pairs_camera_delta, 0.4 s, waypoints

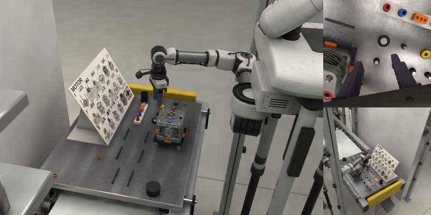R -19 -32 1542, -3 83 55, -31 -53 79, 48. Base. Camera 965, 3 -83 -56

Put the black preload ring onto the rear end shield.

position x=-11 y=+83 z=+76 rotation rx=+0.4 ry=-0.1 rz=+0.2 | base forward=+0 left=+0 turn_left=+0.0
